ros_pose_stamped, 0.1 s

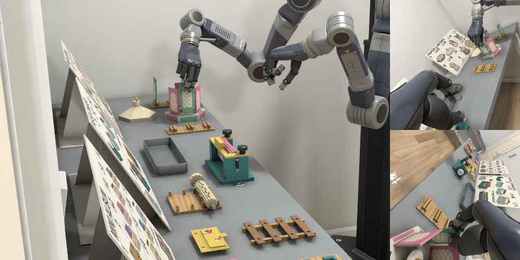R 494 -296 121, 33 -5 -94, 27 96 5, 0, tips 15 39 124, 24 54 126, 7 53 125, -10 41 58, -22 41 53. L 441 131 210, 17 -30 -94, -47 81 -34, 16, tips 15 -31 125, 23 -63 126, 7 -62 125, -10 -40 66, -21 -39 59. Base. Camera 1459 1535 630, -45 -84 -30, -87 48 -4
right_pose: {position: {x: 0.4939, y: -0.2958, z: 0.1205}, orientation: {x: 0.138, y: 0.976, z: 0.000, w: 0.167}}
right_gripper: {position: 0.0000}
right_thumb: {thumb_x: 0.0153, thumb_y: 0.0395, thumb_z: 0.1245}
right_index: {index_x: 0.0239, index_y: 0.0537, index_z: 0.1256}
right_middle: {middle_x: 0.0066, middle_y: 0.0534, middle_z: 0.1252}
right_ring: {ring_x: -0.0098, ring_y: 0.0413, ring_z: 0.0579}
right_little: {little_x: -0.0216, little_y: 0.0405, little_z: 0.0527}
left_pose: {position: {x: 0.4413, y: 0.1306, z: 0.2100}, orientation: {x: -0.256, y: 0.951, z: -0.167, w: 0.044}}
left_gripper: {position: 0.0163}
left_thumb: {thumb_x: 0.0149, thumb_y: -0.0312, thumb_z: 0.1247}
left_index: {index_x: 0.0234, index_y: -0.0628, index_z: 0.1259}
left_middle: {middle_x: 0.0068, middle_y: -0.0623, middle_z: 0.1247}
left_ring: {ring_x: -0.0097, ring_y: -0.0402, ring_z: 0.0656}
left_little: {little_x: -0.0214, little_y: -0.0386, little_z: 0.0591}
base: {forward: 0.0000, left: 0.0000, turn_left: 0.000}

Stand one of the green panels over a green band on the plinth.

right_pose: {position: {x: 0.4938, y: -0.2971, z: 0.1189}, orientation: {x: 0.138, y: 0.976, z: 0.000, w: 0.167}}
right_thumb: {thumb_x: 0.0162, thumb_y: 0.0476, thumb_z: 0.1217}
right_index: {index_x: 0.0231, index_y: 0.0499, index_z: 0.1244}
right_middle: {middle_x: 0.0059, middle_y: 0.0503, middle_z: 0.1236}
right_ring: {ring_x: -0.0099, ring_y: 0.0410, ring_z: 0.0584}
right_little: {little_x: -0.0213, little_y: 0.0405, little_z: 0.0527}
left_pose: {position: {x: 0.4413, y: 0.1308, z: 0.2100}, orientation: {x: -0.256, y: 0.951, z: -0.167, w: 0.044}}
left_gripper: {position: 0.0164}
left_thumb: {thumb_x: 0.0148, thumb_y: -0.0311, thumb_z: 0.1247}
left_index: {index_x: 0.0239, index_y: -0.0632, index_z: 0.1257}
left_middle: {middle_x: 0.0068, middle_y: -0.0627, middle_z: 0.1247}
left_ring: {ring_x: -0.0098, ring_y: -0.0402, ring_z: 0.0657}
left_little: {little_x: -0.0212, little_y: -0.0387, little_z: 0.0592}
base: {forward: 0.0000, left: -0.0002, turn_left: 0.000}
